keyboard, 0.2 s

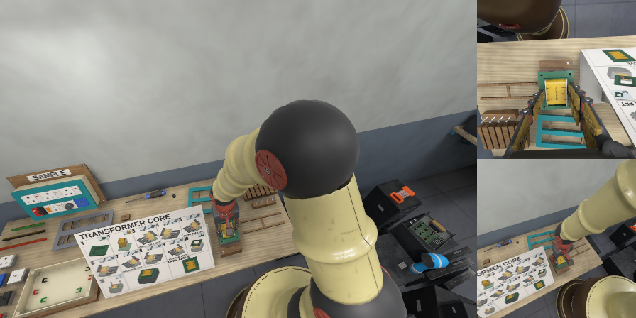R -44 802 324, 0 100 0, -97 0 -26, 51. Base. Camera 1681, 0 75 66, 100 0 0

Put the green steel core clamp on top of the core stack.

> f1 z11
